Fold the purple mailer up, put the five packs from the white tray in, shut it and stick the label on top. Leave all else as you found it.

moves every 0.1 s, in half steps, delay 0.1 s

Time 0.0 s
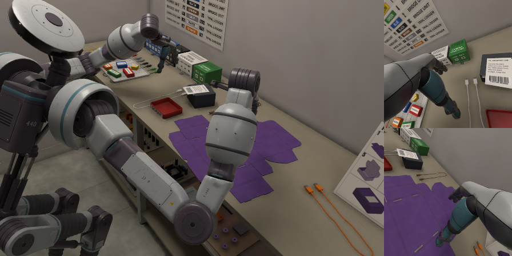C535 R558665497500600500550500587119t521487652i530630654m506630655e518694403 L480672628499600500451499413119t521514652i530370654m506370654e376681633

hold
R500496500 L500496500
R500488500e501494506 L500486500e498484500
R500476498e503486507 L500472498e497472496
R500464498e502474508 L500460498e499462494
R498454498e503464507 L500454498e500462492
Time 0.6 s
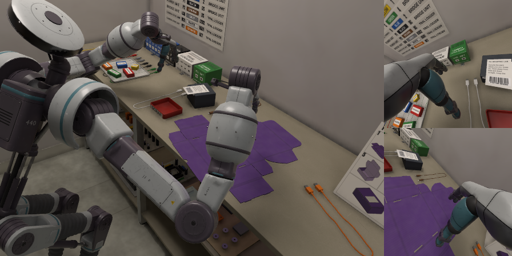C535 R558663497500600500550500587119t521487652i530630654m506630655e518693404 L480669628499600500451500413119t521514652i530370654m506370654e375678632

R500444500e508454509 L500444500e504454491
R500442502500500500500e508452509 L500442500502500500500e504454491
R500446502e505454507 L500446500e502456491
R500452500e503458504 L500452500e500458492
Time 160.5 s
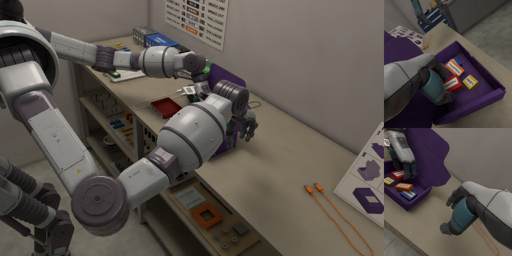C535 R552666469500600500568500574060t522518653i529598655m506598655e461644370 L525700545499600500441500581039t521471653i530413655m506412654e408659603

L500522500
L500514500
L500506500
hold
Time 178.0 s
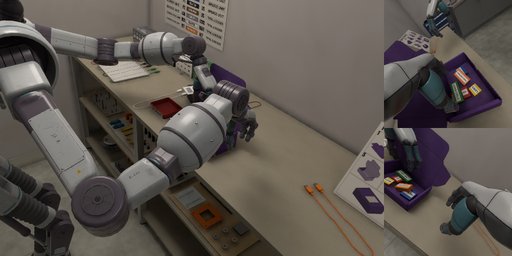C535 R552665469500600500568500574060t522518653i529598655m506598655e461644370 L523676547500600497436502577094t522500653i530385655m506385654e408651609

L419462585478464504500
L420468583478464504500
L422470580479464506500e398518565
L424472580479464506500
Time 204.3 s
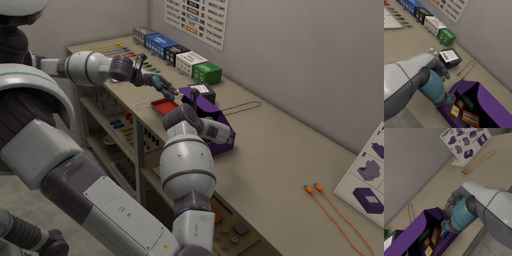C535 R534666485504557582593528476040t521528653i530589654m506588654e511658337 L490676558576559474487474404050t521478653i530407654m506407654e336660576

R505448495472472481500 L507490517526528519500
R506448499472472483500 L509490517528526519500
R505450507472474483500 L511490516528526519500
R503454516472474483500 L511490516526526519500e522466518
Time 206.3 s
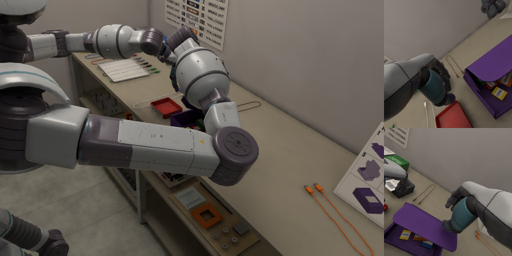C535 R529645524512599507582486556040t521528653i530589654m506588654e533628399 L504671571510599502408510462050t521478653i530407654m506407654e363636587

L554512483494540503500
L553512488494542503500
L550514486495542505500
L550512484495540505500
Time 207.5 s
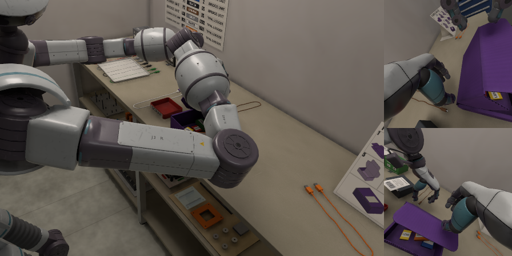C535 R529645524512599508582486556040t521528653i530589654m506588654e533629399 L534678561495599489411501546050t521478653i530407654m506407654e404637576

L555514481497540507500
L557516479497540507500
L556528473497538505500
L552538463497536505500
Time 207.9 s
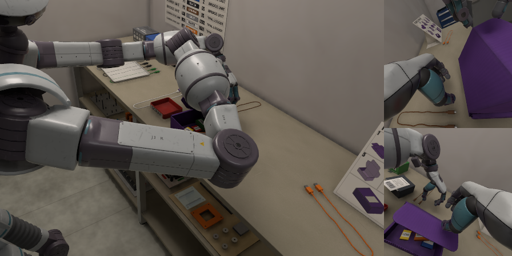C535 R529645524512599508582486556040t521528653i530589654m506588654e533629399 L545681557488599488427500569050t521477653i530407654m506407654e426634563

L536554454499524504500
L523562449502512502500e538510452
L508564456e507526482
L504548467
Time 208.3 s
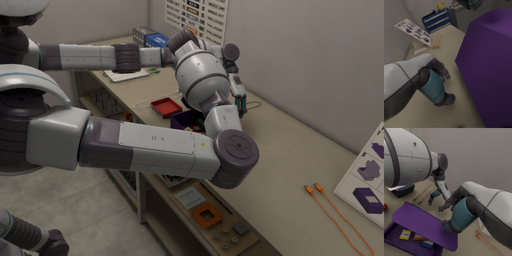C535 R529646523511599508582486556040t521528653i530589654m506588654e533629399 L553690548484598488441500581050t521477653i530407654m506407654e443632547

L502528481
hold
L502502498
hold
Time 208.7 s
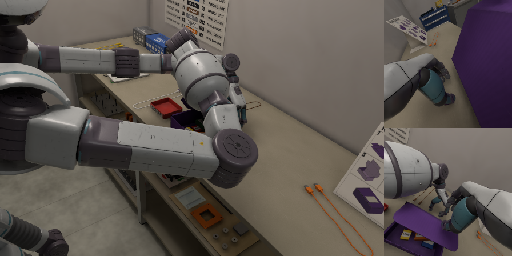C535 R529646524512599508582486556040t521528653i530589654m506588654e533628399 L554697544484598489441499581050t521477653i530407654m506407654e443636546

R500500500 L498500500
hold
R493510497502502498500 L493498495
R480528494503504495500 L480498483500504500500
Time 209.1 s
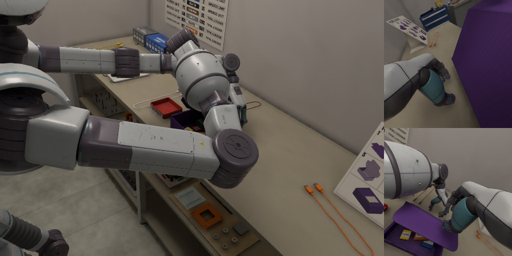C535 R529645524512599508582486556040t521528653i530589654m506588654e533628399 L554697544484598489441499581050t521477653i530407654m506407654e443636546

R476546492503504495500 L471498477500506500500
R478552494 L471498479
R487554496502502498500e494524491 L481498487
R493552497502502498500
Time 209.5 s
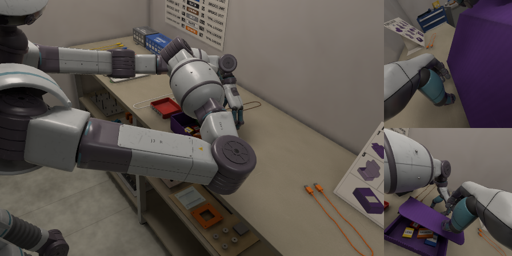C535 R525653522514599509582483554040t521528653i530589654m506588654e532634397 L549697540484598490443499582050t521477653i530407654m506407654e437639551

R493550495505502493500 L500500500
R484546489509500486500
R477542484512500479500
R475540485514500477500t501500501
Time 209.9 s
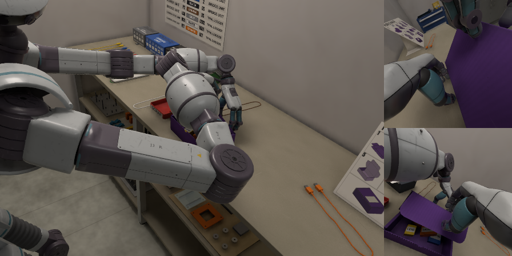C535 R524663521519597512582477552040t521528653i530589654m506588654e531639395 L548697539484598490443499582050t521477653i530407654m506407654e436640552

R479542486514500479500e491530475
R484546489513500481500e492530477
R488544492509500486500t501500500e491528483
R491542496506500491500e490526490 Li500501500
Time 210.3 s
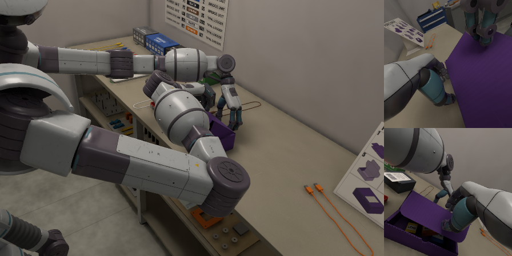C535 R520670519533592521578461549040t522528654i530589654m506588654e529645390 L548697539484598490443499582050t521477653i530407654m506407654e436640552

R496528499
hold
R502506502
hold
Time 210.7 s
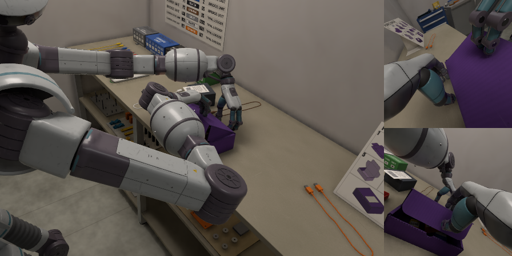C535 R518676518537590524576456548041t521527653i530589654m506588654e528649388 L548697539484598490443499582050t521477653i530407654m506407654e436640552

hold
Li500500501
R502502502
R502510502502500498500
R500520500503500495500
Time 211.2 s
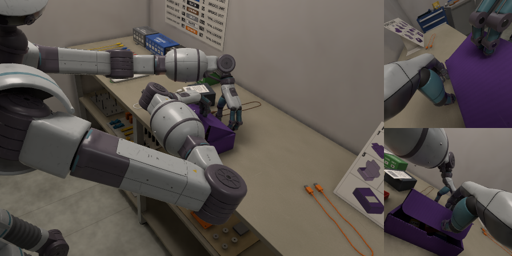C535 R518676518537590524576456548041t521527653i530589654m506588654e528649388 L548697539484598490443499582050t521477653i530407655m506407654e436640552

R500532500503500493500
R498534498505500493500 Li501500499
R498534498505500493500t500502500m500500501
R498528498t500503499
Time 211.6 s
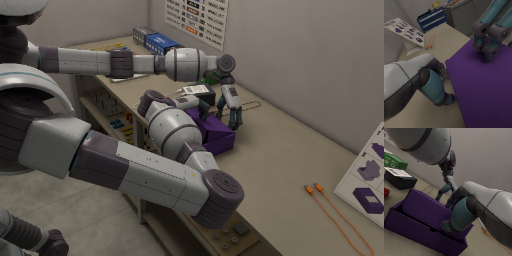C535 R518681518541588526574452547043t522526654i530589654m506589654e526652387 L548697539484598490443499582050t521477653i530407655m506407654e436640552

R500520500502500498500t500504499i500501500m500500501e497504496
Rt500507499i500499500m500498500
Rt500509499i500497500m500498499
hold
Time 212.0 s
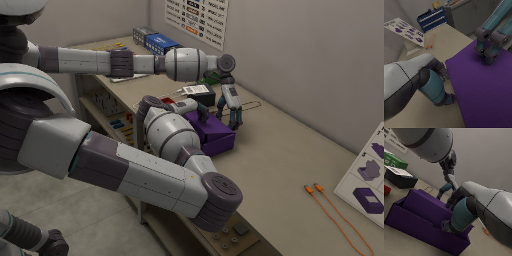C535 R517684517542586527573450547044t521525653i530589654m506590655e525654386 L548697539484598490443499582050t521477653i530407654m506407654e436640552

Rm500497499
R502502502498500502500
R504500501495500507500
R504500501491500514500
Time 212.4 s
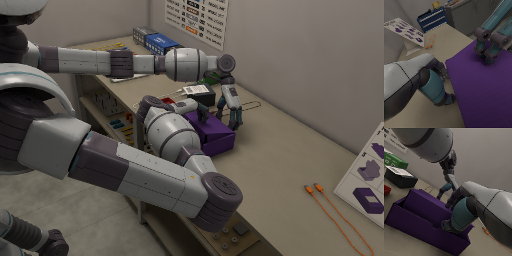C535 R517684517542587527573450547042t521527653i530588654m506590654e525654386 L548697539484598490443499582050t521477653i530407654m506407654e436640552

R504498501484500523500t501506499
R502498500480500532500 Li500500501
R500496500476500535500t500504500i500499500m500498500e512474518
R498498498477500537500
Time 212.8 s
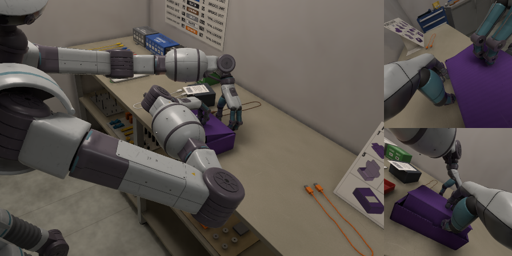C535 R517684517526595517580469551039t522529653i530587654m506590654e527651388 L548697539484598490443499582050t521477653i530406655m506407654e436640552

R496502499477500537500t500502500m500497500
R493510497477500537500t500499500 Li500500499
R495516495476500535500t500496500i500502500m500498500e504488520
R500500500502500498500i500502500e500500498
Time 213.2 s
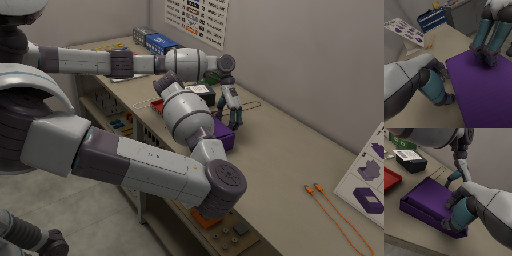C535 R515685516502600501584498554036t521531653i530587654m506589655e528648392 L548697539484598490443499582050t521477653i530407655m506407654e436640552

hold
hold
hold
hold
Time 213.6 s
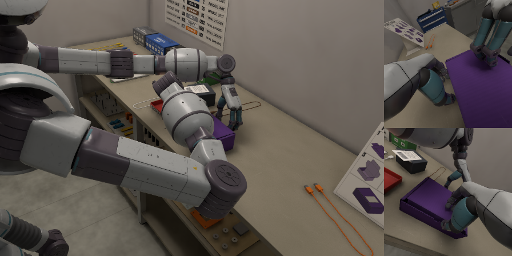C535 R515685516506600504584493554040t521528653i530588654m506588655e528648392 L548696539484598490443499582050t521477653i530407654m506407654e436640552

R500508502494500509500 L500504500
R498514500487500519500
R498520498484500523500
R498518498486500523500
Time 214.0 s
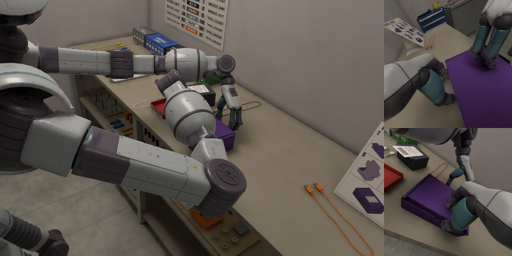C535 R515687516498600498584503554040t521528653i530589654m506588655e528648393 L548697539484598490443499582050t521477653i530407654m506407654e436640552

R498514498489500516500
Ri500499500
hold
hold
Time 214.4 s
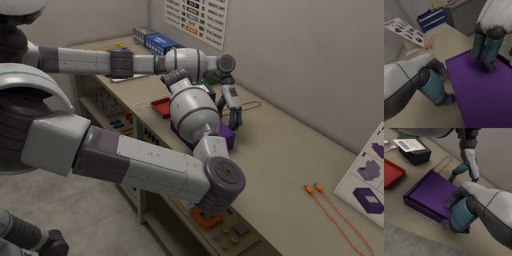C535 R514688516489599493583513554041t521528653i530590654m506588655e528648395 L548697539484598490443499582050t521477653i530407654m506407654e436640552

Ri500497501
R498498498t500504500i500497500m500496500 L503494504t500496500i500503500m500503500
R498474498t500505500i500494500m500495500 L509482506t500495500i500504500m500505500
R507452497500492500500i500494500m500495500e512470498 L514456508t500495500i500504500
R521434494502478500500t500504500i500495500m500495500 L514422508t500496500i500504500m500504500
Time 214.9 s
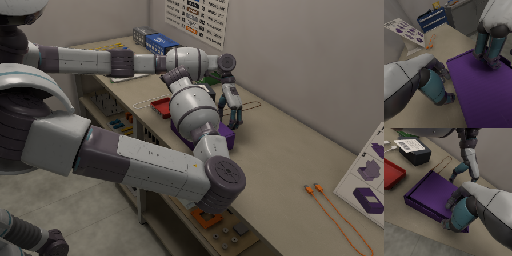C535 R514685516489599493583513554033t521531653i530585654m506584655e528648395 L549695540484598490443499582043t521474653i530410654m506411654e437639552

R530448488502466500500t500504500i500495500m500495500 L501406514500496498500t500499500i500501500m500501500
R536466487502462500500t500504500i500495500 L481406526498486492500t501491498i500506499m500503499
R538486486504460499500t500501500i500499500m500499500 L455436543500476488500t500498500i500501500m500501500e406504583
R535492491504458499500t500505499i500496499m500497499 L440468557499468484500t500495499i500503500m500502500
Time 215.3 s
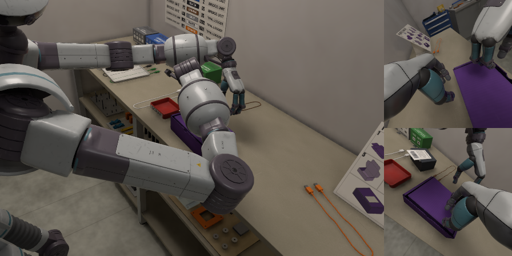C535 R520676513491599492569512571023t522536653i530579655m506579655e531641390 L548677543488599489438501579034t522468653i530414654m506414654e435633556

R535494491504458499500t500501500i500499500m500499500 L432492558499464482500t500491498i500506499m500504499
R537494489504458499500t500502500i500498500 L431502556496462480500t500501500i500499500m499500500
R536494487504458501500t500506498i500496499m500498499 L435504551496462478500t500505501m500499500
R536496487504460501500t499500500i500501500m500501500 L437504551498462478500i500496501e365530551
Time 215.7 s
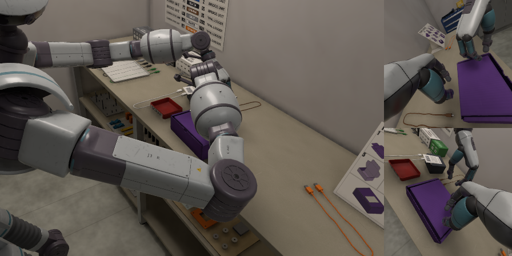C535 R527674511495600492545510589020t522538653i530578655m506578655e531638381 L536675555503599488421510561028t522464652i530416654m506416654e409639573

R535496489504460499500i500501500m500501500 L437504551498464480500e370520542
R535496489504458499500t500497501 L437504553498464480500
R537494489504458499500 L437506551498464480500
R535496489504458501500 L436506549498464480500
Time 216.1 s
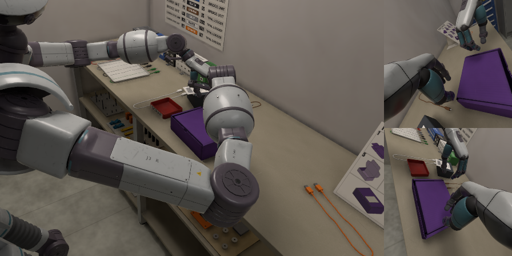C535 R534673509497600493517507598019t521538653i530578654m506578654e531636376 L524675565520597491411522539036t522470653i530414654m506414654e383644581

R535496489504460499500 L438504549498464480500
R537496489502460500500e502492502 L438504549498462480500
R537496489502460500500e503490507 L438506547498462480500
R537494489502458500500 L438504549500464480500
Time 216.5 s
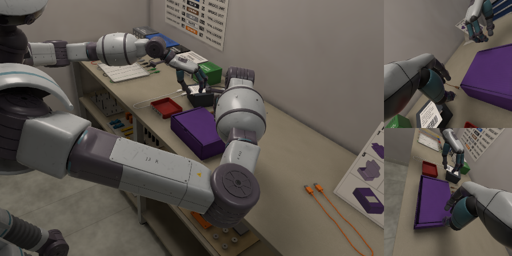C535 R541672507499600495489505599019t522538653i530578654m506578654e531636375 L512676575535594497407535514036t522470653i530414654m506414654e360646584

R536496487502458500500 L438506549500464480500
R539494488504458499500 L438506549500464480500
R535496489502462500500 L438506549498464480500
R531498490502468500500 L437506551500464482500e421538471
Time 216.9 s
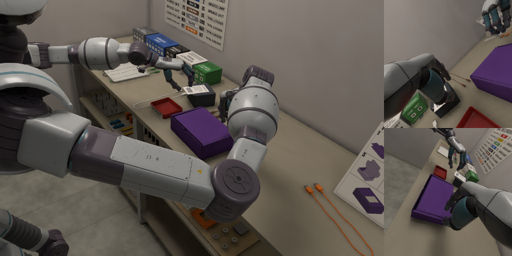C535 R549671505501600498460502592020t522538653i530578654m506578654e532635378 L500676585547588507413548491036t522470653i530414654m506414654e340649582

R521498494500478500500 L442506548501466484500e435542468
L455506539502472487500
L472504526500482492500
L488504512
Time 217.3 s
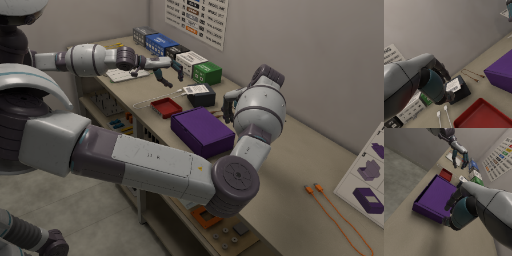C535 R552670504501600499449502586020t522538653i530578654m506578654e532635381 L490676594554582518422557474036t522470653i530414654m506414654e327656576

hold
hold
hold
L504514501504500491500
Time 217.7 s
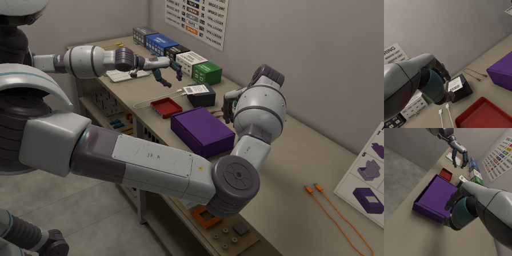C535 R552670503501600498449502586020t522538653i530578654m506578654e532635381 L489676595554582519423557473036t522470653i530414654m506414654e325658575

L509528504506500480500
L513546506510500469500
L518550509513498463500
L518562509515498460500
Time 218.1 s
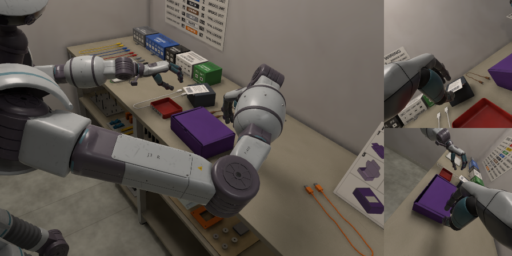C535 R552670503501600498449502586020t522538653i530578654m506578654e532635381 L492681596565572523432569476036t522470653i530414654m506414654e325668569

L520560510513498461500
L527550513510498468500
L536536516508498478500
L540520517
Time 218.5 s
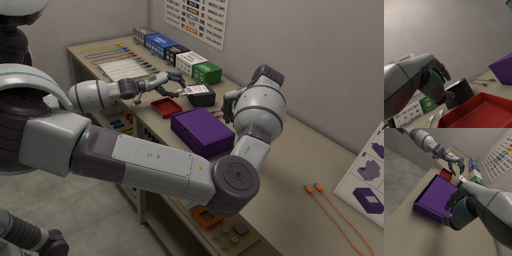C535 R552670503501600498449502586020t522538653i530578654m506578654e532635381 L497691598580553528450585482036t522470653i530414654m506414654e331694547

L539512513
L532504510
L524504508
L513500506
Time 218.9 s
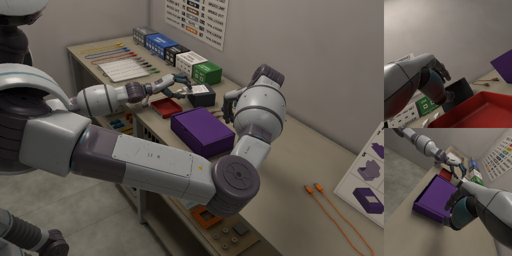C535 R552670504501600498449502586020t522538653i530578654m506578654e532635381 L504693601581550529453586483036t522470653i530414654m506414654e341698544

hold
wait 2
Lt500496500i500503500m500502500
L500498500t500495500i500504500m500504500
Lt500495500i500504500
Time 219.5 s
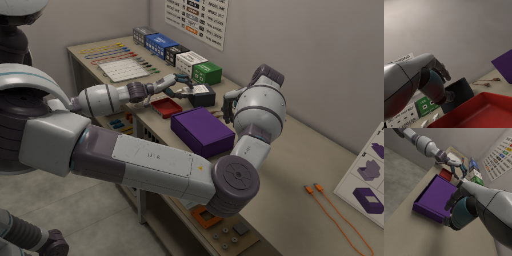C535 R552670503501600498449502586020t522538653i530578654m506578654e532635381 L506693601581550529453586483035t522470653i530414654m506415654e342698544

L500496500t500496500i500504500m500504500
Lt500496500i500504500m500504500
Li500504500m500504500
Lt500496500i500504500m500504500
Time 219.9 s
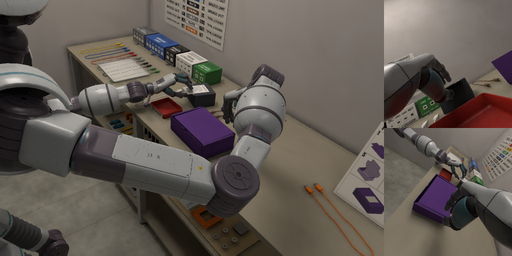C535 R552670503501600498449502586020t522538653i530578654m506578654e532635381 L506692601581551529452586483024t522464653i530420654m506420654e342698545

Lt499496500i500504500m500504500
Li500505500m500504500
L500498500t500496500i500505500m500504500
L500494500t500496500i500505500m500504500
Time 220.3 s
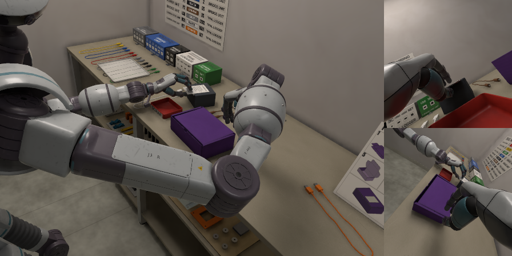C535 R552670503501600498449502586020t522538653i530578654m506578654e532635381 L506692601581551529452586483014t521460653i530425655m506425654e342698545

L500486500t500496500i500504500m500504500
L500474500t500500499i500501500m500499500
L500460500t501494498i500504498m500501499
L500444500t500499500i500501500m500501500
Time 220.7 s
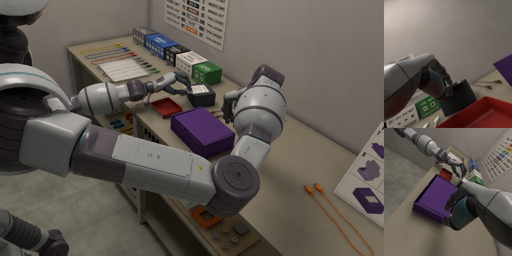C535 R552670503501600498449502586020t522538653i530578654m506578654e532635381 L506690601581550529453586483006t521456653i530430655m506429654e342697546

L500430500t500499500i500502500m500501500
L500422500t501492497i500506498m500502499
L498424500t502481493i499513495m500506497
L500440500t502483494m500506498
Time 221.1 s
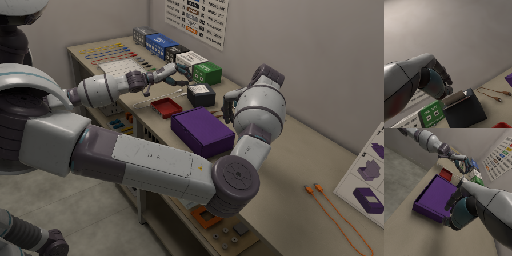C535 R552670503501600498449502586020t522538653i530578654m506578654e532635381 L506677601581550529453586483001t522453652i530433654m506429654e341692552

L500456500t501487496m500504499
L500478500t502490496i500509496
Lt500508503i501496501m500496503
Lt501504501i501499500m500496502
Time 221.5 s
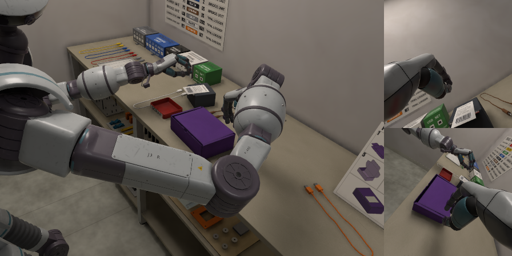C535 R552670503501600498449502586020t522538653i530578654m506578654e532635381 L506667601581551529452586483000t521447650i529434653m506434652e341687556

Lt501498500i500503499m500499501
Lt500503502i500498501m500499501
L493512497t500508502i500493502m500494501
L480532494t500512501i500489501m500490500
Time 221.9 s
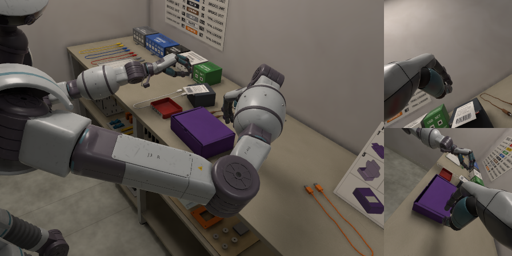C535 R552670503501600498449502586020t522538653i530578654m506578654e532635381 L505667601581551529452586483000t522451653i530432654m506431654e341687556

L468554490t500512500i500488500m500489500
L459566490t500512500i500488500m500489500
L464574491t500510500i500490500m500491500
L476576494i500494500
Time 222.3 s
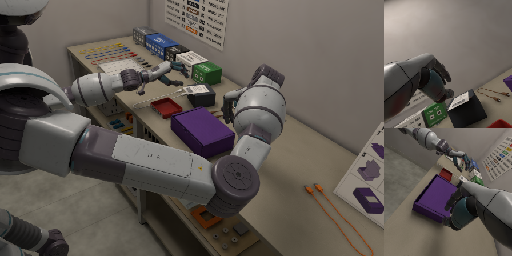C535 R552670503501600498449502586020t522538653i530578654m506578654e532635381 L499678599581551529452586483027t522466653i530418655m506418654e335692551

L496568499
L515554505
R502500500 L528536509
L535518512500500500500
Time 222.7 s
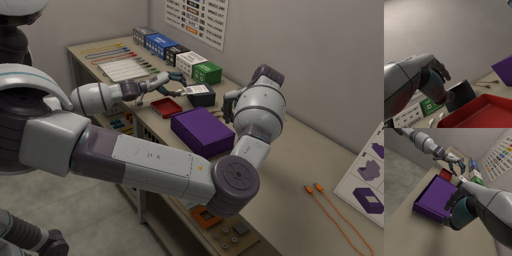C535 R552670503501600498449502586020t522538653i530578654m506578654e532635381 L499691599581550529453586483036t522470653i530414654m506414654e335697544

L535504512
L531500510
L522500508
hold
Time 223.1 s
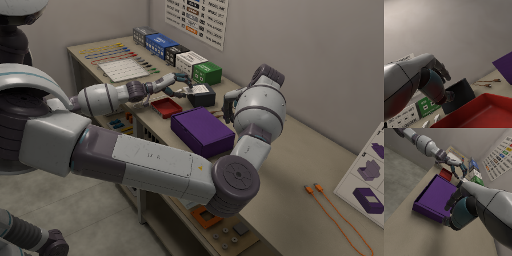C535 R552670503501600498449502586020t522538653i530578654m506578654e532635381 L505692602582550529453587483036t522470653i530414654m506414654e342698545

L502500502
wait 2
Lt500496500i500503500m500503500
Lt500495500i500504500m500504500
Lt500495500i500504500
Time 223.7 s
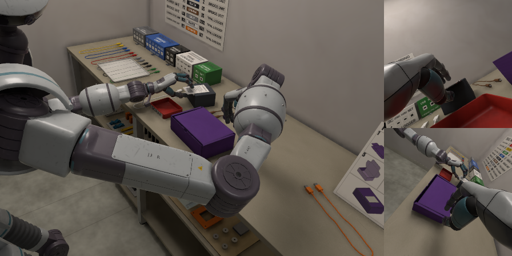C535 R552670503501600498449502586020t522538653i530578654m506578654e532635381 L506692602581550529453586483033t522469653i530415654m506415654e343698545

Lt500496500i500504500m500504500
Lt500497500i500504500m500504500
Lt500497500i500504500m500504500
Lt500497500i500505500m500504500
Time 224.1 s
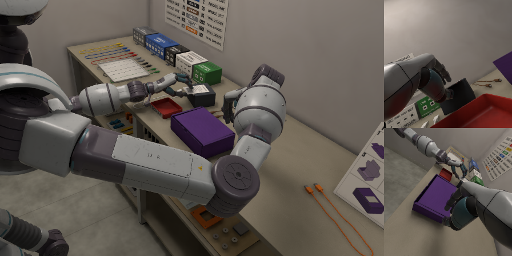C535 R552670503501600498449502586020t522538653i530578654m506578654e532635381 L506692602581550529453586483023t522464653i530420654m506420654e343698545

Lt500496500i500505500m500504500
Li500505500m500504500
Lt499496500i500505500m500504500
Lt499496500i500505500m500504500
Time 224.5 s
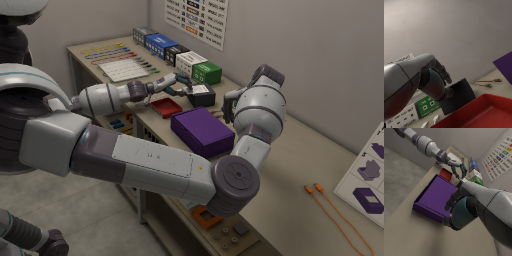C535 R552670503501600498449502586020t522538653i530578654m506578654e532635381 L506692602581550529453586483014t522460653i530426655m506425654e343698545

Lt500496500i500505500m500504500
Lt500496500i500505500m500504500
Lt500496500i500505500m500504500
Lt500496500i500505500m500504500
